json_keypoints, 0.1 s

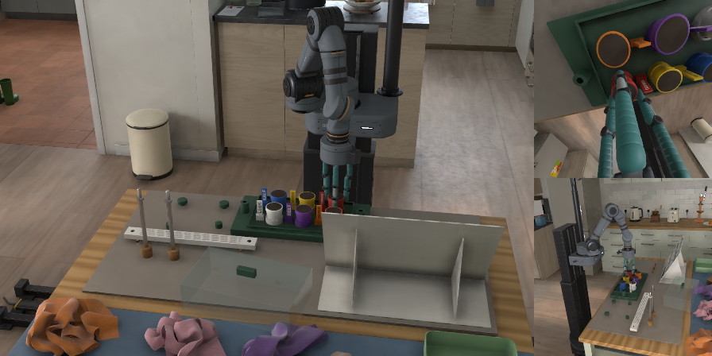R 412 35 80, 0 0 -100, 51 -86 0, 49. Base. Camera 2207 186 1141, -86 -17 -48, -19 98 -2
{"arm": {"points": [412.4, 35.0, 199.9, 394.6, 65.0, 80.0, 429.5, 5.4, 79.8]}, "base": [0.0, 0.0, 0.000]}

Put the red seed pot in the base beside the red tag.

{"arm": {"points": [412.1, 34.9, 194.9, 395.3, 63.7, 75.0, 428.7, 6.7, 74.8]}, "base": [0.0, -0.1, 0.000]}
